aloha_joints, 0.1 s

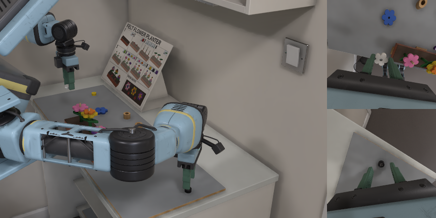R joints 131 66 -108 94 -86 81 -96, 516 -434 52, 0 0 -100, -84 -55 0, 48. L joints 133 44 -93 109 101 -93 57, 484 197 155, 0 0 -100, -14 -99 0, 37. Torso joints 356. Base. Camera -214 -1161 784, 59 68 -44, 76 -65 1
[2.324, 0.769, -1.616, 1.901, 1.755, -1.621, 0.993, 0.33, 2.286, 1.156, -1.890, 1.644, -1.509, 1.417, -1.678, 0.43, 0.356, 0.000, 0.000, 0.000]

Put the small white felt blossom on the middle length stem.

[2.343, 0.657, -1.614, 1.895, 1.780, -1.607, 1.090, 0.29, 2.291, 1.158, -1.888, 1.646, -1.508, 1.421, -1.679, 0.43, 0.355, 0.000, 0.000, 0.000]
